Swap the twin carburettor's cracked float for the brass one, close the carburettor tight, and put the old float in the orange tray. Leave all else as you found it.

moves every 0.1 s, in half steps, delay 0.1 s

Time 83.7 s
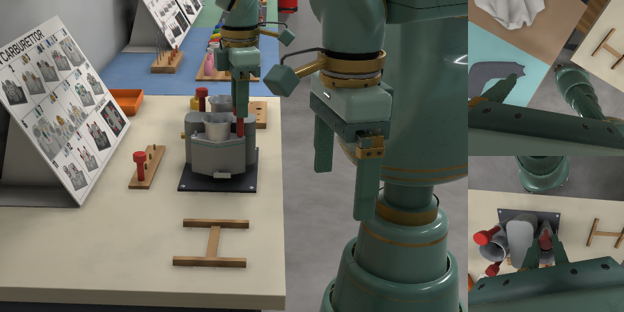C524 R500594520500600500552500414023e481531590 L528576407500600500477500597110e598512392

R501498502500394500500
R500498500500394500500
R500498500500396500500
R500498500498396501500
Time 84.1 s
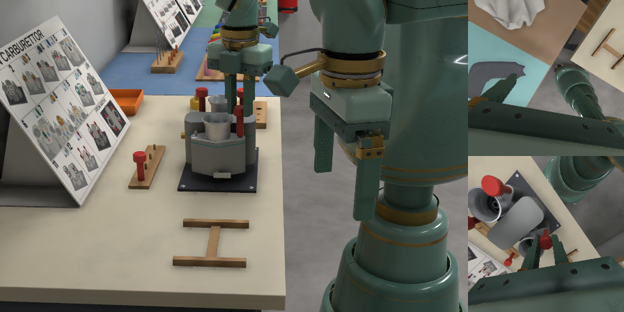C524 R500594520500600500595500468023e481524589 L528576407500600500477500597110e598512392

R500498500498394501500
R500498500500394500500
R500498500500394500500
R502498499500394500500
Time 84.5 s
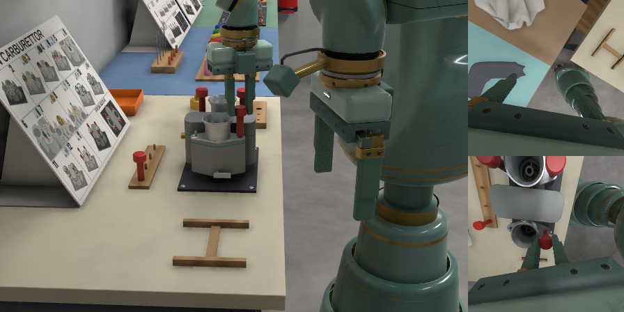C524 R500594520501600500589500545023e481518587 L528576407500600500477500597110e598512392

R502498499500394500500
R502498499500394500500
R502498499500396500500
R500498500500396500500
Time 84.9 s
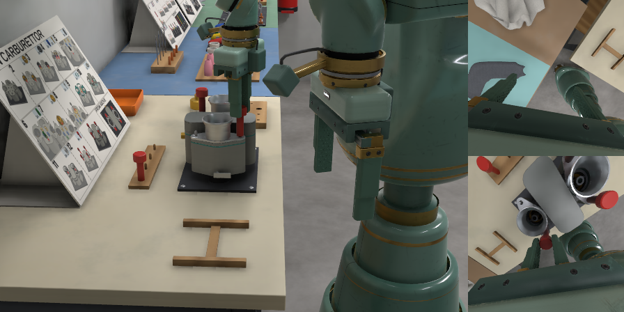C524 R500594520501600500520500598023e482512585 L528576407500600500477500597110e598512392

R500498500498394501500
R500498500498394501500
R500498500500394500500
R502498499500394500500
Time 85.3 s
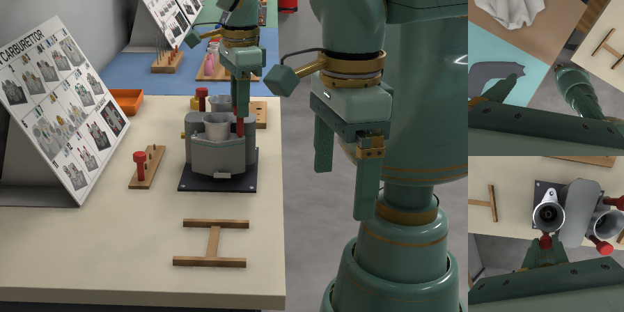C524 R500594521501600500452500588023e483508584 L528576407500600500477500597110e598512392

R502498499500398500500
R502498499500416500500
R502498499500440500500
R502498499500468500500
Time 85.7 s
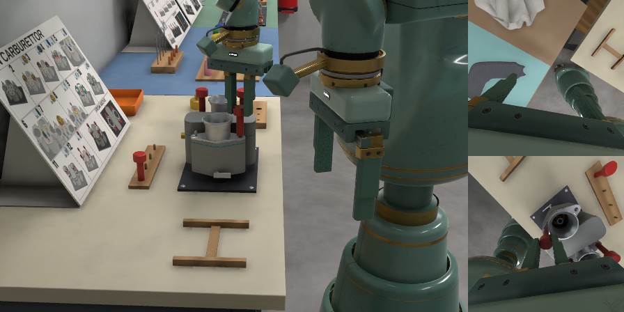C524 R500594521500600501407500538023e484505582 L528576407500600500477500597110e598512392

hold
hold
R502498499500500500514
R502498499500500500513
